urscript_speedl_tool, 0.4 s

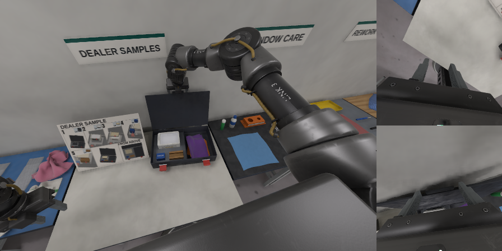R -63 431 664, -7 82 57, 99 0 13, 92. L -453 510 64, 0 100 0, 80 0 60, 50. Base. Head -17 48. Camera 767, 0 75 67, 100 0 0

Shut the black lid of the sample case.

speedl(in_tool([0.000, 0.000, 0.001, 0.00, -0.01, 0.00]), a=5) # right
rq_move(59) # right
speedl(in_tool([0.000, 0.000, 0.000, 0.00, 0.00, 0.00]), a=5) # left
rq_move(140) # left
set_base([0.000, 0.000, 0.000])
set_head([0.00, 0.00])
